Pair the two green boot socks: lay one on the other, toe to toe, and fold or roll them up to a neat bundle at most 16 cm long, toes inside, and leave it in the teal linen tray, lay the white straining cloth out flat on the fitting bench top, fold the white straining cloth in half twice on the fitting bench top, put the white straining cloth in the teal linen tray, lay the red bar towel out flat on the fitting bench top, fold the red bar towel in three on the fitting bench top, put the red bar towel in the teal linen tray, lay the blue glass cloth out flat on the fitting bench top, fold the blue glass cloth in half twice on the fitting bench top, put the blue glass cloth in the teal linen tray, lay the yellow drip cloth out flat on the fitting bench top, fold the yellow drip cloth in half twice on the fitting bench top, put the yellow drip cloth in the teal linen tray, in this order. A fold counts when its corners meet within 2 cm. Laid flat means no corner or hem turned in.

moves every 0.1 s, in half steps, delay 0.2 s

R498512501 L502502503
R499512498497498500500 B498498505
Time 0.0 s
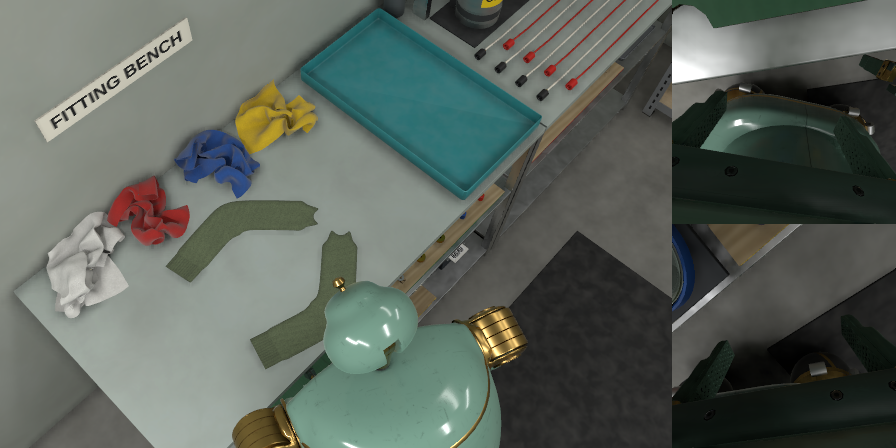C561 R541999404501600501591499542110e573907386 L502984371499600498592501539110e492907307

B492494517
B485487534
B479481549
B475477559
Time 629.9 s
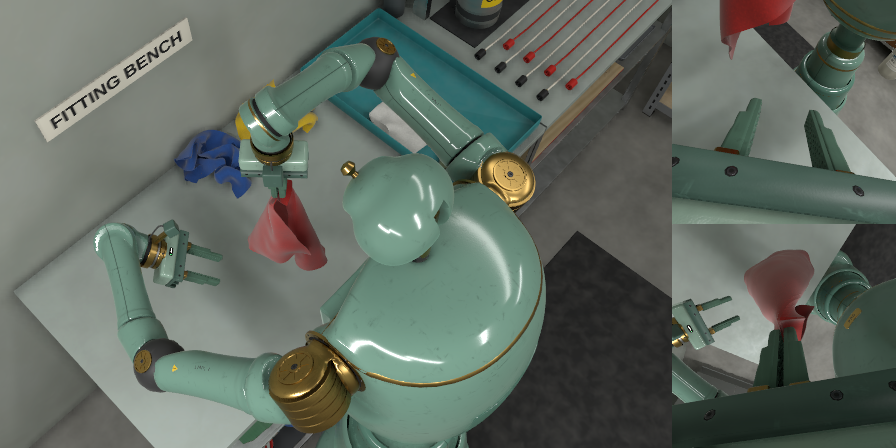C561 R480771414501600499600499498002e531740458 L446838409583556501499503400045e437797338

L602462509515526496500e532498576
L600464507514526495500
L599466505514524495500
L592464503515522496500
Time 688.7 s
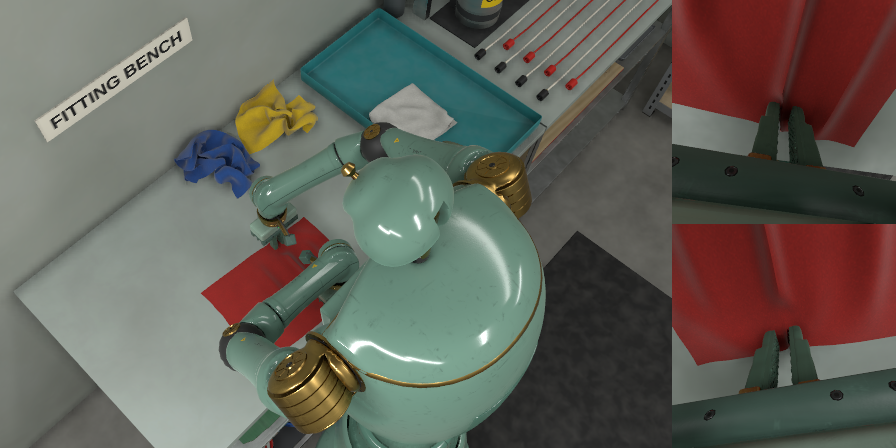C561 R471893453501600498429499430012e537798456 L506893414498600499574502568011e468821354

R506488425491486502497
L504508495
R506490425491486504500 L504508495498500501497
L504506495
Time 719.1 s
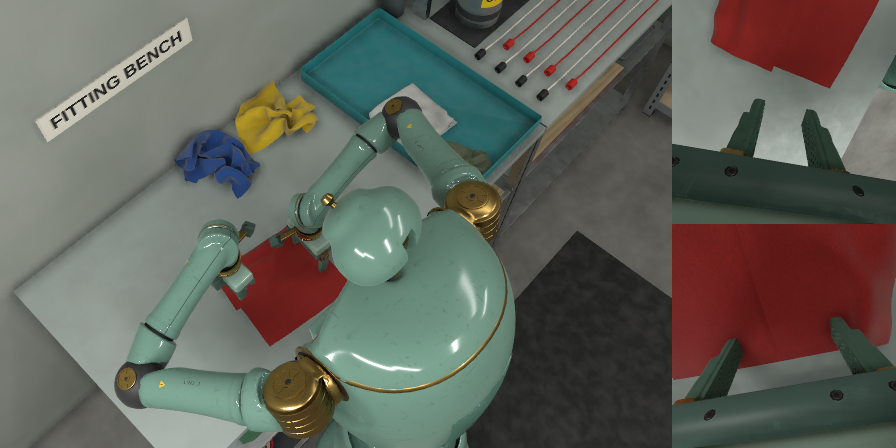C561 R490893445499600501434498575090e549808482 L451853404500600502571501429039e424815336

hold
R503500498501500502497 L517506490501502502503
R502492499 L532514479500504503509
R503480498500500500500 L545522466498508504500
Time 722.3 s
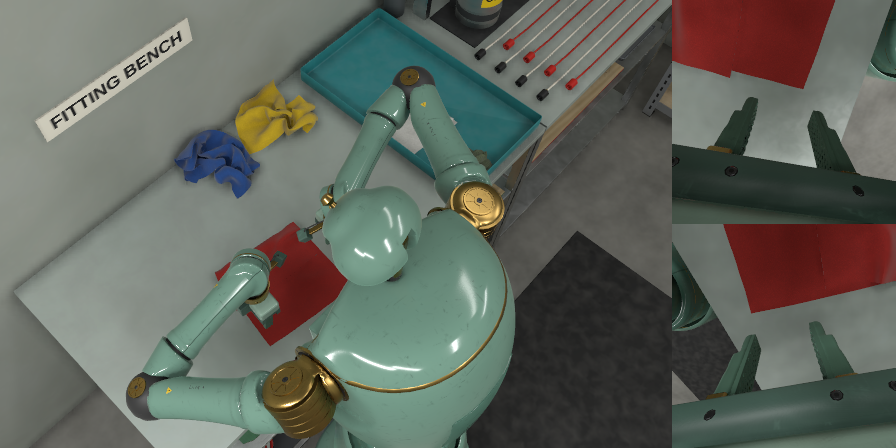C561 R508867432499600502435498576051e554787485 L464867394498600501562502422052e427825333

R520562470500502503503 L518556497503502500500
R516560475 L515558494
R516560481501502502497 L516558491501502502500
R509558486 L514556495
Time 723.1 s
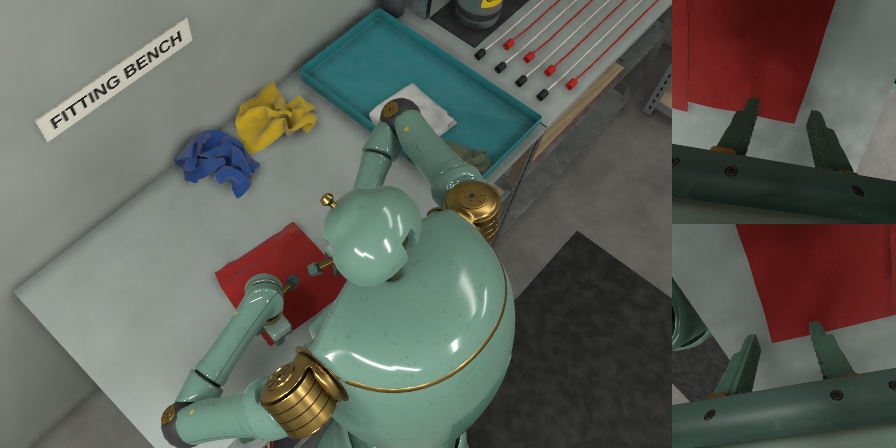C561 R513891424498600501438498578051e548809482 L470890393498600502560503420049e439846325

R506506495502500499503
hold
R505502496500500500497
hold
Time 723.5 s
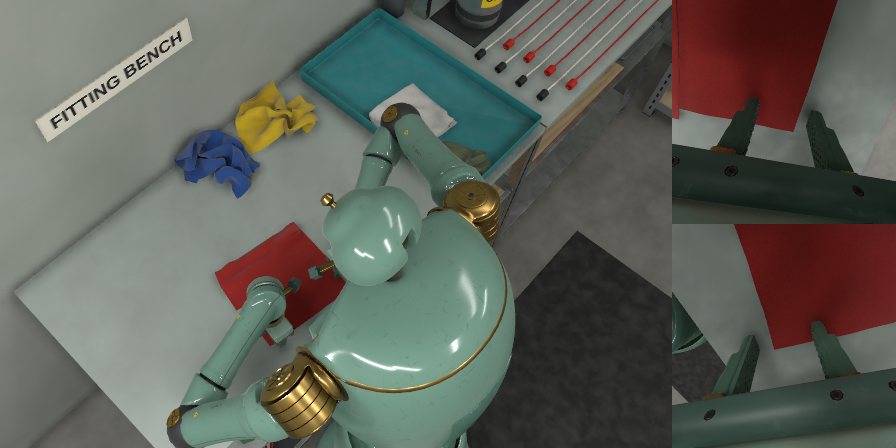C561 R513894424498600501438498578054e549812481 L470892393498600503560503420049e441848324

hold
hold
hold
L505502496
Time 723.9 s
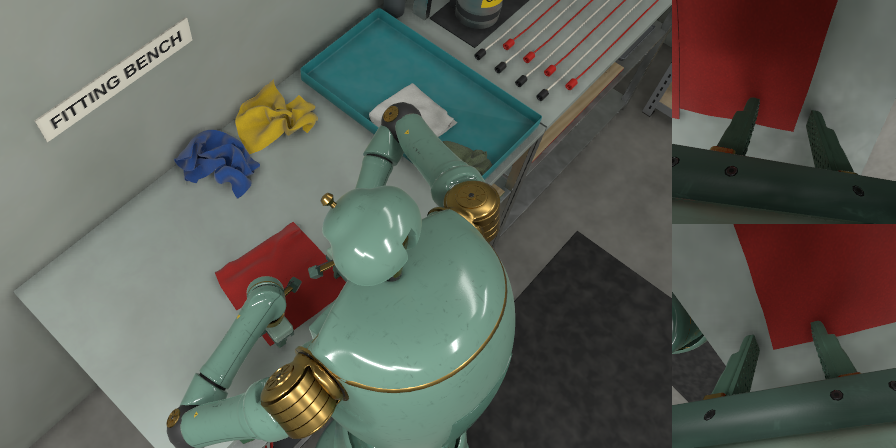C561 R513893424498600501438498578053e549812481 L470892393498600503560503420049e441848324

hold
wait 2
R506504495502498499503 L504502499
R506506495 L504504499
R505508496502500499500 L504506499
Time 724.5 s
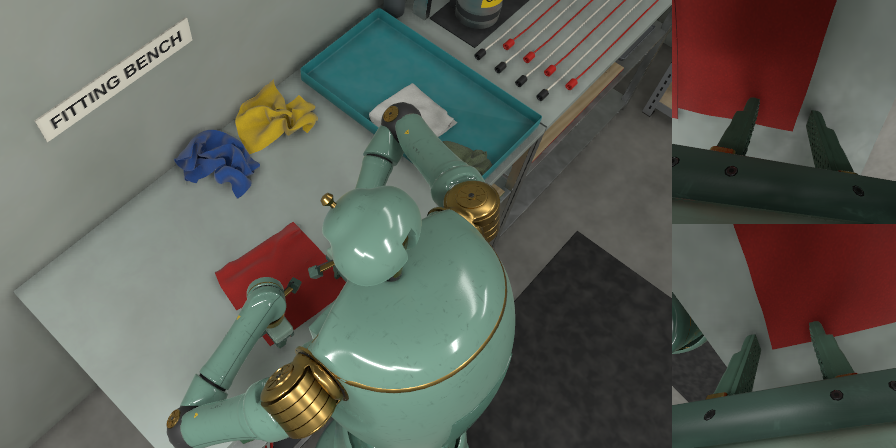C561 R513893424498600501438498578051e549812481 L470892393498600503560503420049e441848324

R505510496502500499497 L504506499
L504506499
L504506499
R506508495 L503506498
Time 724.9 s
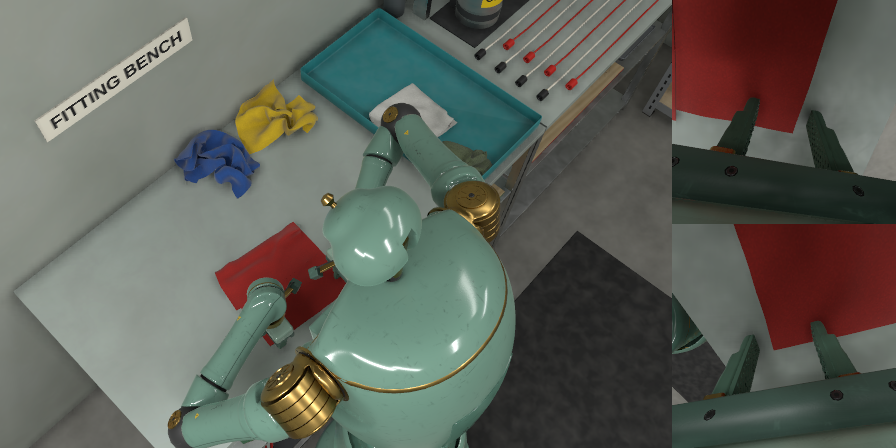C561 R513894424498600501438497578051e549812481 L470893393498600503560503420049e442849323

L503508498
hold
R506508495499500498503
hold
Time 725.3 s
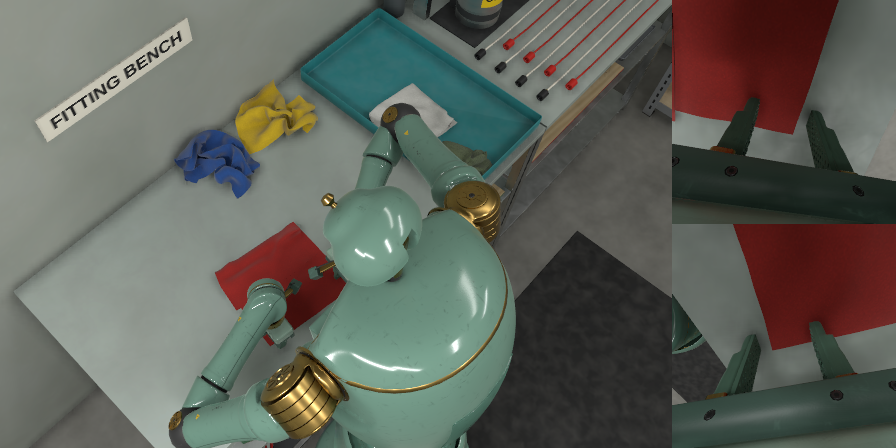C561 R513894424498600501438497578051e549812481 L470894393498600503560504420049e442849323

R506508495502500499497
hold
hold
hold
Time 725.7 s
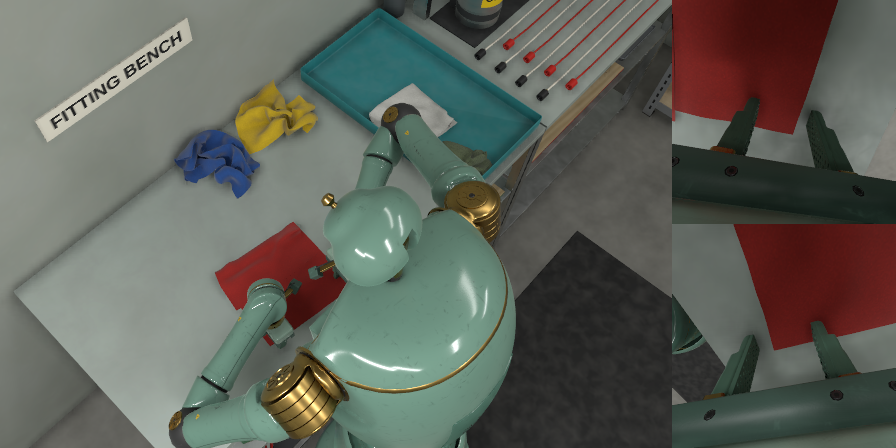C561 R513894424497600501438497578054e549812481 L470894393498600503560504420049e442849323

R505506496499500498497 L504506499
R505508496499500498497 L503506498501500502497
R504508499500500500497 L503504500
R504508499 L501506502498500501497
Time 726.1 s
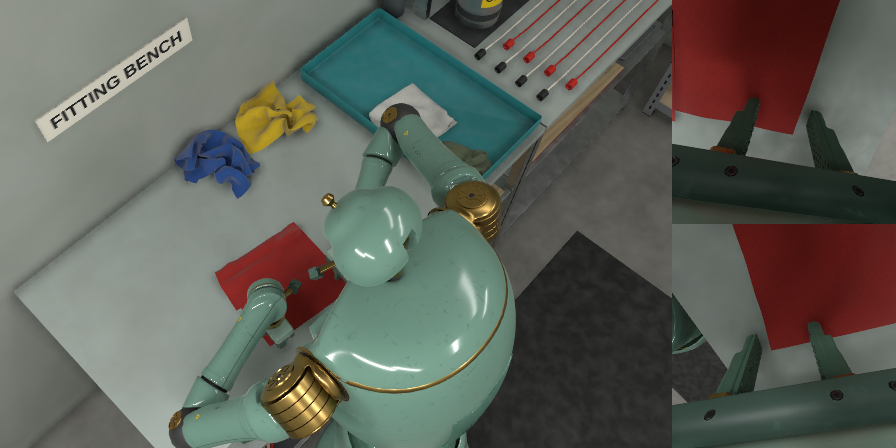C561 R513894424498600501438498578048e549812481 L470894393498600503560504420049e442849323

R503508500500500497497 L499504506498500501497
R501508502500500497497 L498504507
R501508502502498499497 L500504503500502500497
R501508502500498500497 L500504503
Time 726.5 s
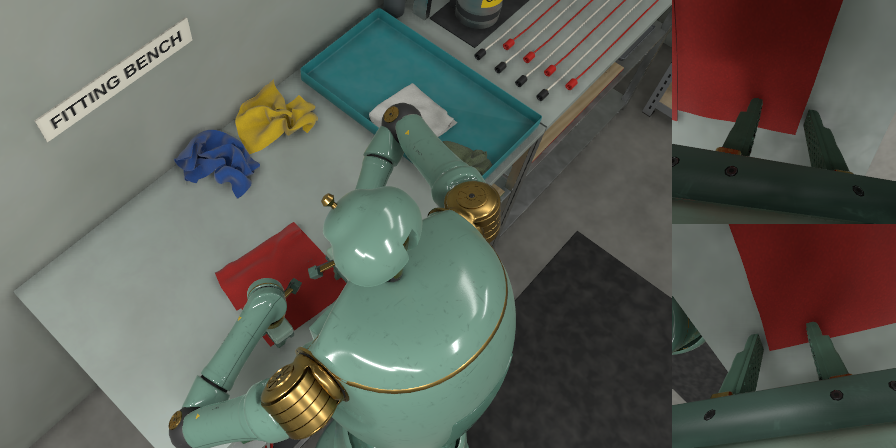C561 R513894424498600501438498578045e549812481 L470894393497600503560504420044e442849324

R501506502499500498497 L500504503498500501497
R501508502500500497497 L501506504
R501508502502500499497 L501506504498500501497
R504508502502500499497 L500504503500500500500
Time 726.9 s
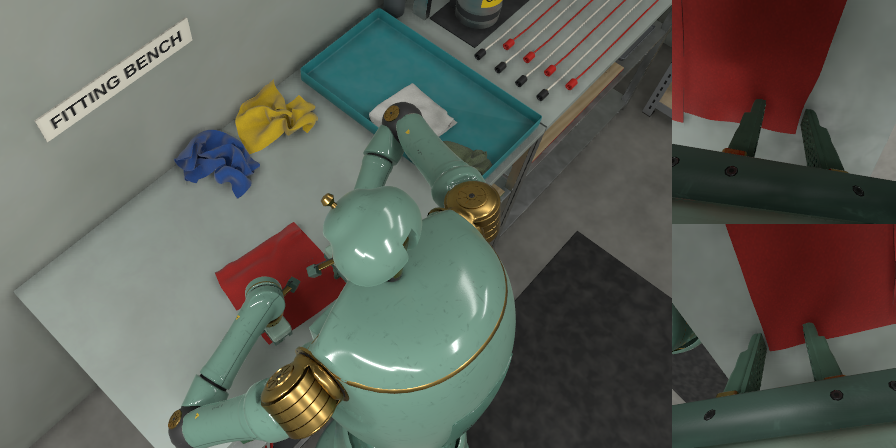C561 R512894425497600501437498578039e550811481 L469894394497600504560504420037e442849324

R504508502499500498497 L501506502500500500497
R501508502499500498497 L500506503
R501508502502500499497 L500506503498500501497
R502508503502500499497 L501504504
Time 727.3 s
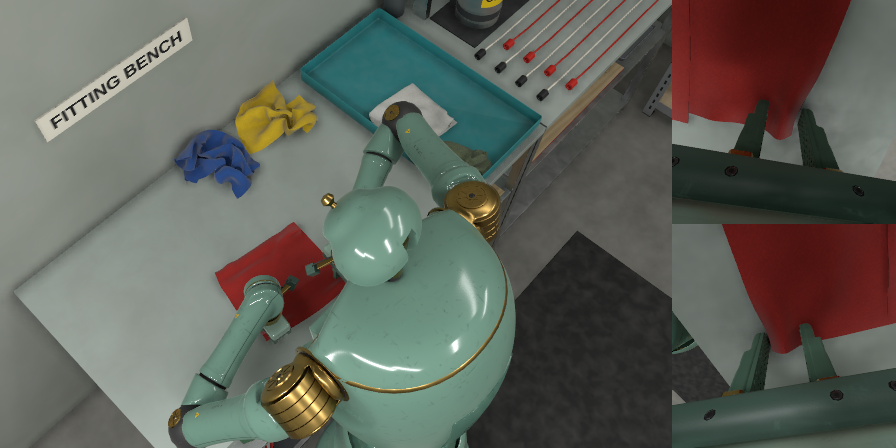C561 R511894426498600501437498578032e550811482 L468894395497600504560505420031e442849324

R502508503500500497497 L500504503498500501497
R501508502499500498497 L501506504
R501508502500500500497 L501506504500500500497
R501508502502500499497 L500504503
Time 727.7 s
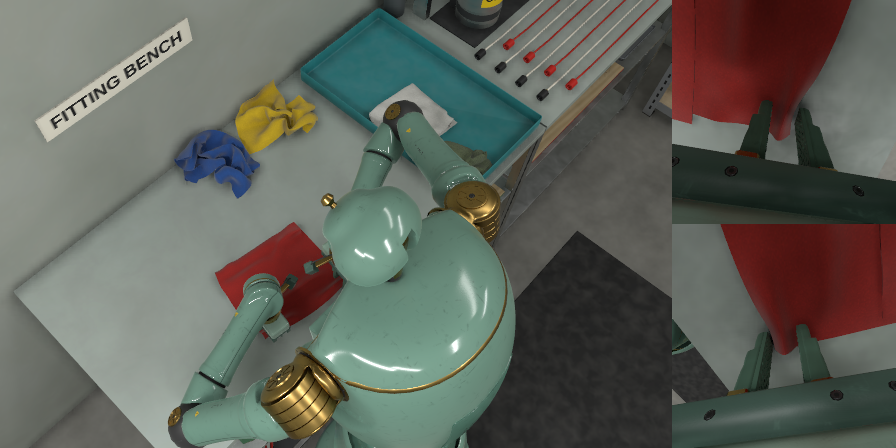C561 R510894427498600501438498578026e550811482 L468894396497600504560505420025e442848325

R501510502502500499497 L500504503497500500497
R501508502502500499497 L498504504
R503508500500500500497 L500506503498500501497
R504508499500498500497
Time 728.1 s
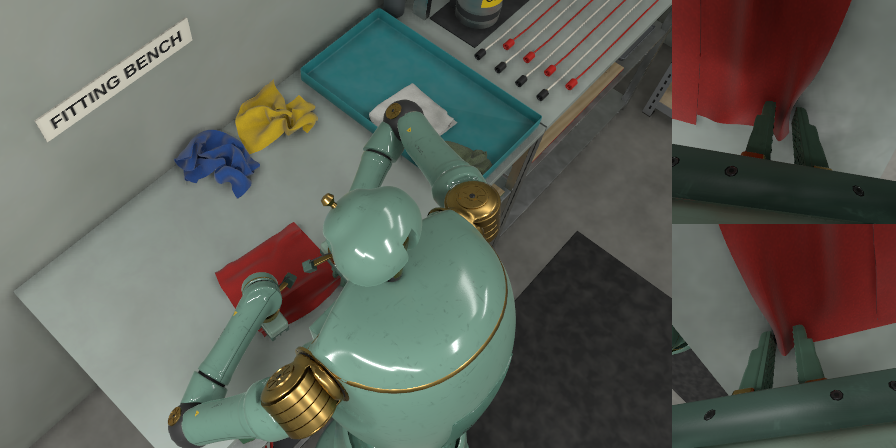C561 R510894428498600501438498578020e550810482 L467894397497600504560505420018e442848326

R506508498499498498497 L504504499500500500497
R506508495500500497497
R506508495502500499497 L504504499500500500497
R506508495502500499497
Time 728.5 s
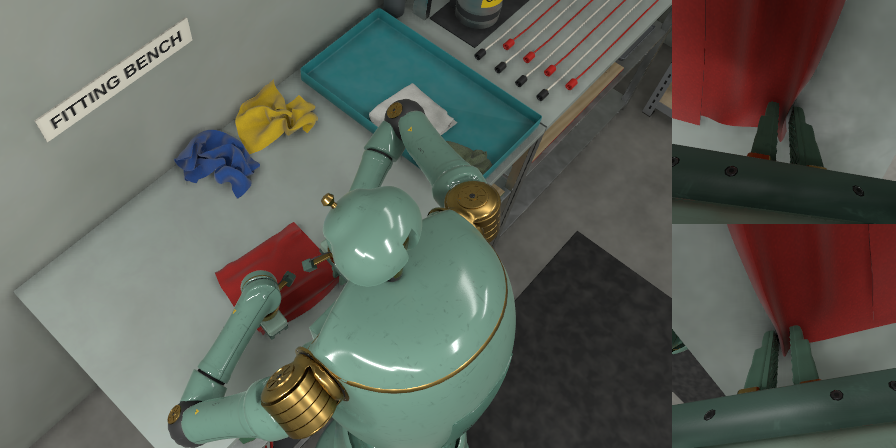C561 R509894429498600501437498578013e551810482 L466894398497600504560505420012e442848326

R506508495499500498497 L506504498498500501497
hold
R506508495500500500497 L504504499500500500497
R506508495502500499500
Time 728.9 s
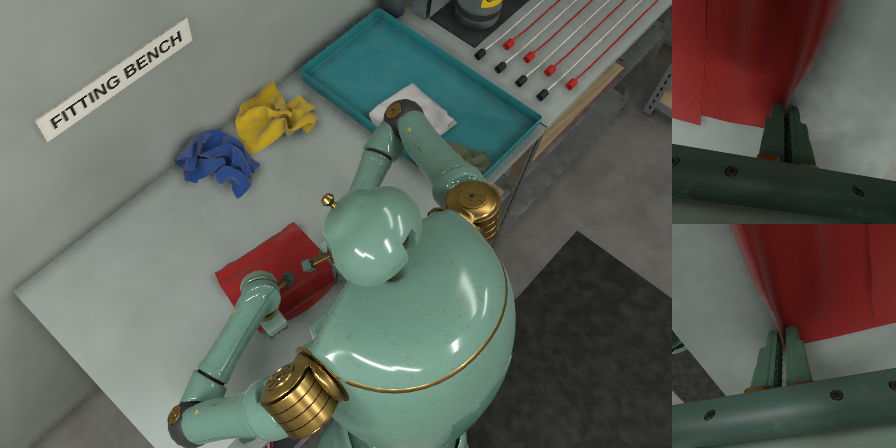C561 R509894429498600501438498578006e551810482 L466894398497600504560505420003e442848326

hold
L504504499498500501506
hold
R505502496499500498506 L504498499497502500500
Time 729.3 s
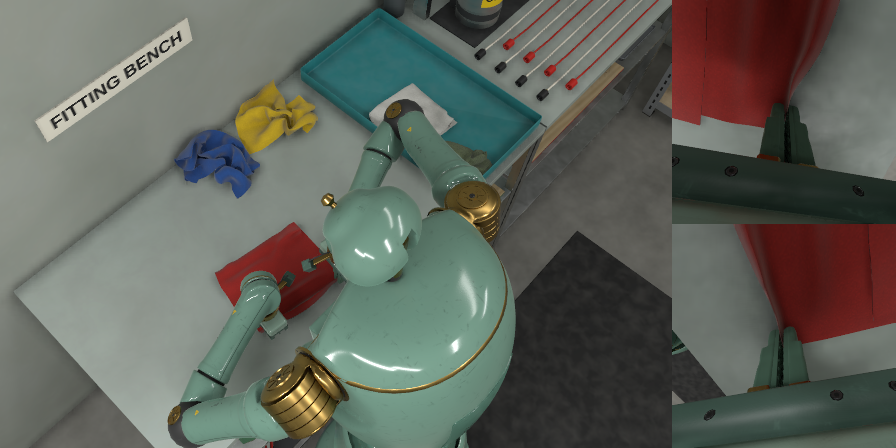C561 R509894429498600502438497578002e550810482 L466894398497600504560505420002e442848326

R506492498498500497500 L504490499496502498500
R502480499498500497500 L501478504496500498500
R498470501496500495500 L498468507495500496500
R496466505495502494500 L496464511492502496500
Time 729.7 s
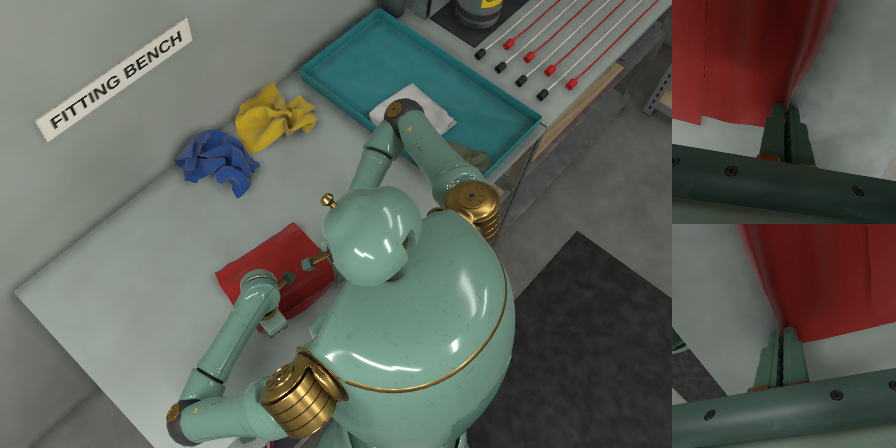C561 R509893429499600500438499578002e551809482 L466893398498600503559503420003e441847327

R492464509495502494500 L494462515491502494500
R486466515492500493500 L491462522491500494500
R481468522491500492500 L489462526491500494500
R479474526491500492500 L484468529490500493500
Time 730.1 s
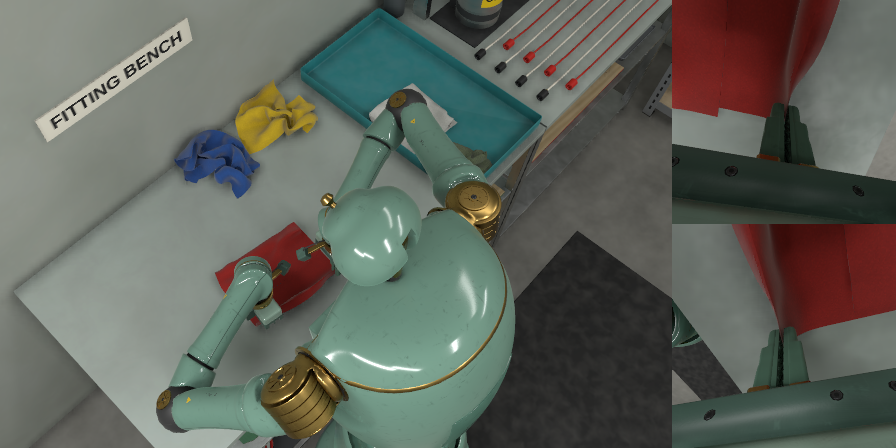C561 R507885430502600497439504579002e551803484 L465885400502600498559497419003e436841333

R478480531490500493500 L477476532490500493500
R478490531491500494500 L475488534491500494500
R480496533492500493500 L475496534492500493500e519500556
R478502534492500493500 L475498536494500495500
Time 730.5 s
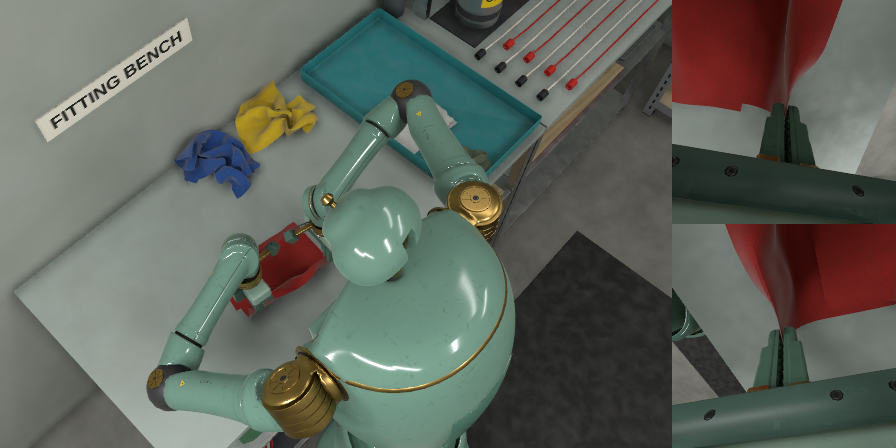C561 R502879436507599489439513578002e554798485 L460879406507599490558488420003e433833341

R475506536492500493500 L478498537494502495500
R475508534492500493500 L480498537495502496500
R477510532495500494500 L481498534495502496500
R479516528496498495500 L481504534498502497500
